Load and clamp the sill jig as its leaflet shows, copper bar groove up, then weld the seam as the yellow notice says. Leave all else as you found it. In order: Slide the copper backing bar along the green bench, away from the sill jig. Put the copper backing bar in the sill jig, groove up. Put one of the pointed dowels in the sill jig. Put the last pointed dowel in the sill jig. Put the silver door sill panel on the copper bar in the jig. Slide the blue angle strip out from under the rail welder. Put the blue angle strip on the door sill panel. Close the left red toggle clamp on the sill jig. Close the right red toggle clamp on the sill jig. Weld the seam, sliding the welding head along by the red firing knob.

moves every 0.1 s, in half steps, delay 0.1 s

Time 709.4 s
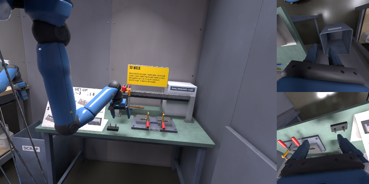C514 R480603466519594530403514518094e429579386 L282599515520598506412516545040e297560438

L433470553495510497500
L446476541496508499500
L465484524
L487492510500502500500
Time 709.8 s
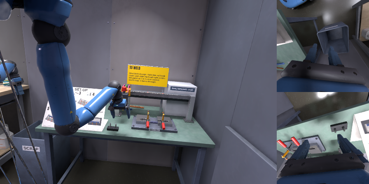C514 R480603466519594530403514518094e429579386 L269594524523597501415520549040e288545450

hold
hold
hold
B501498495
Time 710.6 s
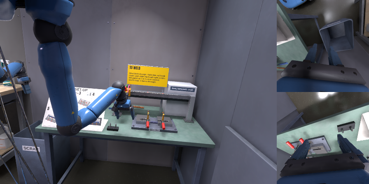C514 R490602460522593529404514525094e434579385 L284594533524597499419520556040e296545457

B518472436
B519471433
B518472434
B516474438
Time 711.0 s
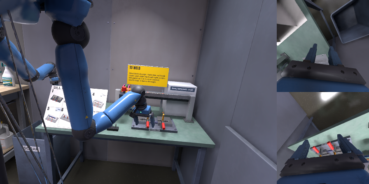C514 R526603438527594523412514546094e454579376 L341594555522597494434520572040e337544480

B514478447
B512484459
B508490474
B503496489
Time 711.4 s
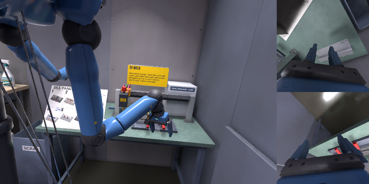C514 R542604422529594520419513557094e462579371 L373594561521597491443519580040e358544486

B503500495
B507501492
B512501486
B517501480
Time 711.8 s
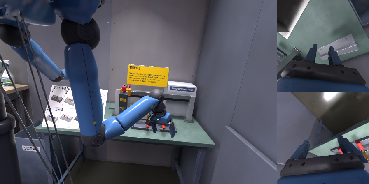C514 R543602420530593519420514559094e463579370 L378594563521597491446520582040e363544489

B522501474
B526501470
B528501467
B530501463
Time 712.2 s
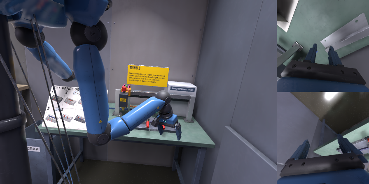C514 R554603416532594516426514566094e469579374 L404594576520597489454520587040e381544503

B532501461
B534501459
R503502500 B534501459
B534501459
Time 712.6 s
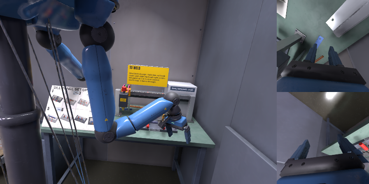C514 R563603410533594512434514574094e473579378 L432594585519597487464520591040e399544514

B533501461
B530502463
B527502466
B524501471
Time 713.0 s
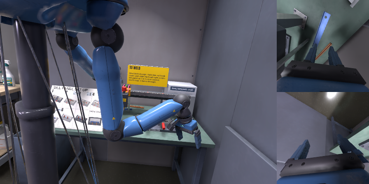C514 R574603402534594508445514582094e482579382 L467594593517597484476520595040e428544528

B521501476
B517501480
B512500486
B506500492
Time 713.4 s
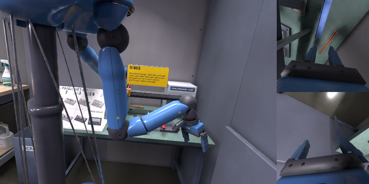C514 R580603398535594505450514585094e486579383 L485594595515597483482520596040e441544533

hold
hold
hold
hold
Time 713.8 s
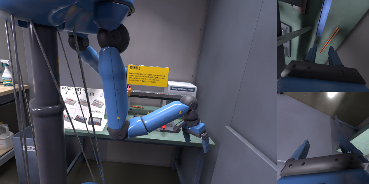C514 R579603397535593505450514586094e486579383 L485594594516597483482520596040e442544533

hold
hold
hold
hold
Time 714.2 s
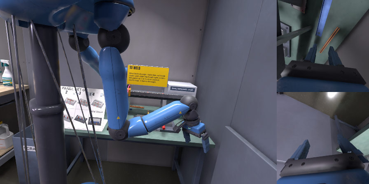C514 R579603397535594505450514586094e486579383 L486594595516597483482520596040e442544533

L481512504503504495500
L461530509507508493500
L442546513510512488500
L429554519512516484500
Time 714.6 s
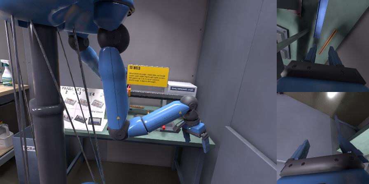C514 R579603397535594505450514586094e486579383 L480599596519597486488517598040e439547532

L423558518513516482500
L425556514513516482500
L427554515514516481500
L431552520513514482500
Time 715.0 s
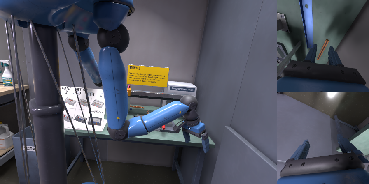C514 R579603397535594505450514586094e486579383 L463611600531595492502508600040e427556527

L452546517510512485500
L480536513507508488500
L518520505
L553504498
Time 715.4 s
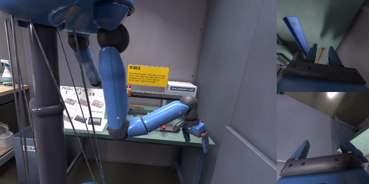C514 R579603397535594505450514586094e486579383 L455621603541591496510500599040e420557527

L569500496502500501500
L570500494
L563500497
L552500500
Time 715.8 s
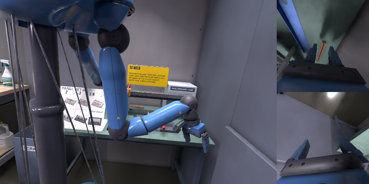C514 R579603397535594505450514586094e486579383 L470621602540591496510500599040e426555528

L529498499
hold
hold
hold
L499504502501502506500
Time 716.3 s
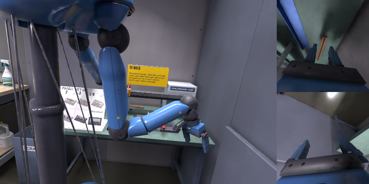C514 R579603397535594505450514586094e486579383 L475621602540591496510500599040e429554529

L496510502501506513500
L496520502502506515500
L497530501500506514500
L497538501501504510500
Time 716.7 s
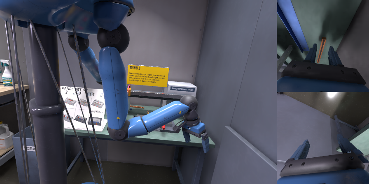C514 R579603397535594505450514586094e486579383 L474624603533594496513500599040e431551531

L499536502
L500528500
L498516499
L498508499
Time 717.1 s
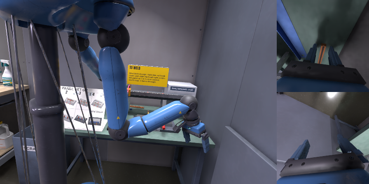C514 R579603397535594505450514586094e486579383 L474632603529596496515500599040e434546535

hold
hold
L500498500500500500460
hold
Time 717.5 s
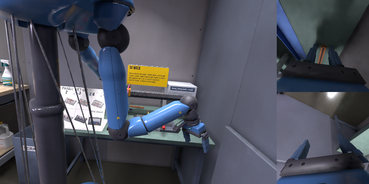C514 R579603397535594505450514586094e486579383 L474632603529596496515500599040e434545535

hold
hold
hold
hold
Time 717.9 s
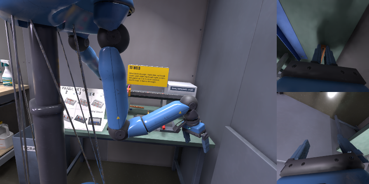C514 R579603397535594505450514586094e486579383 L474632603529596496515500599016e434545535

L496500500
L480500502
L458500502
L444500503
L435500506
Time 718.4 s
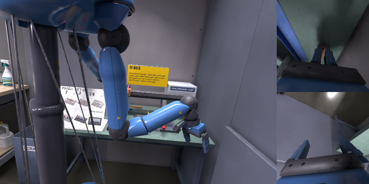C514 R579603397535594505450514586094e486579383 L468632603529596496515500599016e431548534

L433498505
L436498504
L436498507
L435498506
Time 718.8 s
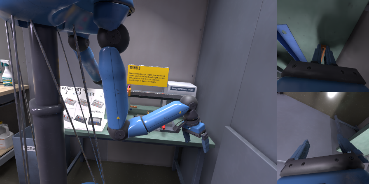C514 R579603397535594505450514586094e486579383 L452632605529596496515500599016e422552532

L433498505
L435498506
L442498506
L453498503
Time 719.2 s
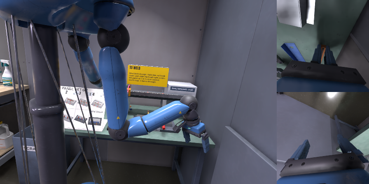C514 R579603397535594505450514586094e486579383 L438632606529596496515500599016e415553532

L474498500
L491498499
hold
hold
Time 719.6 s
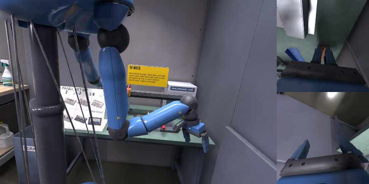C514 R579603397535594505450514586094e486579383 L434632606529596496515500599016e414553532

hold
hold
L500496500
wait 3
L500498500500500500516
hold
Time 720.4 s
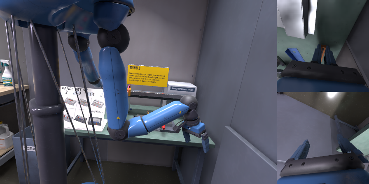C514 R579603397535594505450514586094e486579383 L434632606529596496515500599016e414553532

hold
hold
hold
hold
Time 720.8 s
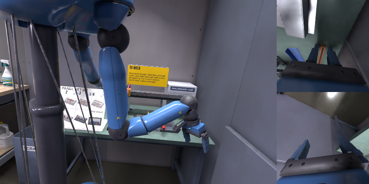C514 R579603397535594505450514586094e486579383 L434632606529596496515500599032e414553532

L510498499501500503500
L527498495500500507500
L542498493501500513500
L554500494504500517500
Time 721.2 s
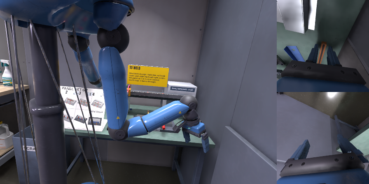C514 R579603397535594505450514586094e486579383 L438632606525597496515500599032e416554531

L559502492503500518500
L559502490503500518500
L551502490502500515500
L543504492502500515500
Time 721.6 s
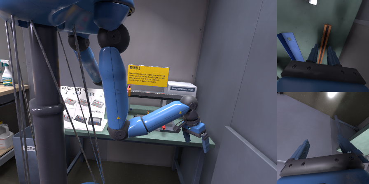C514 R579603397535594505450514586094e486579383 L452632603510599498515500599032e427554529

L529504495503500511500
hold
hold
hold
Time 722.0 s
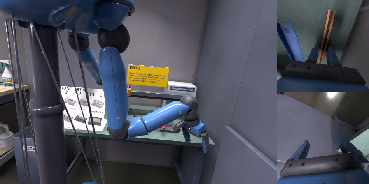C514 R579603397535594505450514586094e486579383 L456633603505600500515500599032e430553529

hold
L500498500500500500468
hold
hold
L500500500
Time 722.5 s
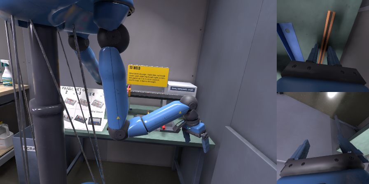C514 R579603397535594505450514586094e486579383 L456633603505600500515500599032e430553529

hold
hold
L500496500
L502478501
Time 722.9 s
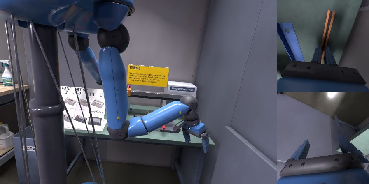C514 R579603397535594505450514586094e486579383 L456633603505600499515500599016e430553529

L507454504501500498500
L517426506505500496500
L527406505507502493500
L535400505508502491500
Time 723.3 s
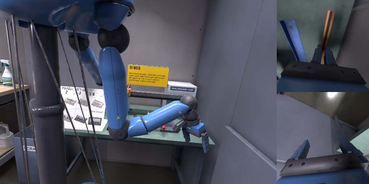C514 R579603398535594505450514586094e486579383 L459621604507600502515497599016e430556526

L537402505510502492500
L540404504510502492500
L540404504511500490500
L539400501514500490500
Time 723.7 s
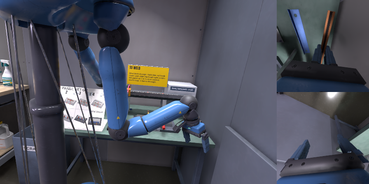C514 R579603397535594505450514586094e486579383 L467600605514599509516489598016e432556525

L536400495515502488500
L534400491515502488500
L535402489516502489500
L535402489519502488500
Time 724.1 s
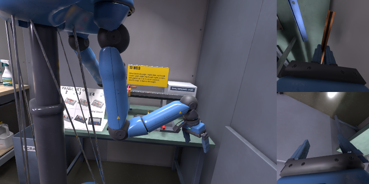C514 R579603397535594505450514586094e486579383 L474581604521596519515478596016e434556525

L532402487520500487500
L533402485520500487500
L534402484519500488500
L535402482519500488500
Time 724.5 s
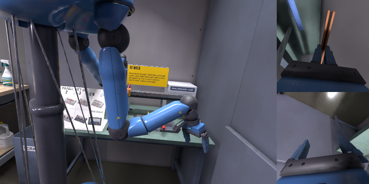C514 R579603397535594505450514586094e486579383 L482559601530590533513462592016e437555524

L538402481522500488500
L539404480524500489500
L540406478524500489500
L544406476521500489500
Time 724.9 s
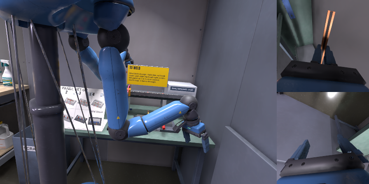C514 R579603397535594505450514586094e486579383 L491535596538579549508445583016e445551525

L544404476521500489500
L545404474520502491500
L544410476519502493500
L534426479515500495500
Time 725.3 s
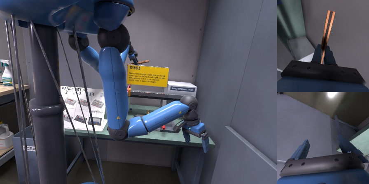C514 R579603397535594505450514586094e486579383 L500517592543569559505433574016e452546525

L524446484512500496500
L513470491
hold
hold
